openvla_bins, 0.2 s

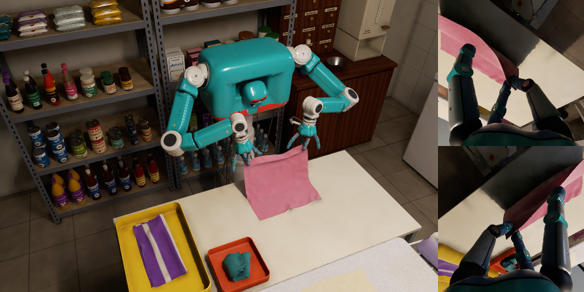R 125 73 1648, 21 79 57, 54 39 -75, 0, tips 0 -6 125, 81 0 120, 0 7 128, -76 0 122. L 399 5 1725, -8 86 50, -13 -50 86, 0, tips 0 5 125, 75 0 122, 0 -6 128, -75 0 122. Base. Camera 1307, -2 -76 -64

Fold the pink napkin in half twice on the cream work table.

128 134 129 139 134 120 0 128 128 128 128 128 128 128 128 128 128 128 128 130 133 129 130 119 139 0 128 128 128 128 128 128 128 128 128 128 128 128 128 128 128
